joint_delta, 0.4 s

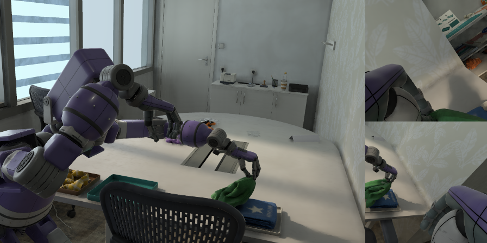R joints 135 34 -50 96 94 -88 16, 501 -45 473, 13 16 -98, 61 77 21, 27, tips 15 26 124, 21 68 125, 4 67 125, -13 69 122. L joints 102 71 -67 78 62 -35 24, 666 487 182, 37 5 -93, -92 -13 -37, 0, tips 16 -35 125, 20 -50 126, 8 -49 126, -13 -47 122. Torso joints 331. Base. Camera 946 -945 782, -38 89 -26, 91 41 6

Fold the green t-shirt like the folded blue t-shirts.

R500500500500500500500499t500500500i500500500m500500500 L480467501454470546512500t503468486i499518492m497510495r500500500
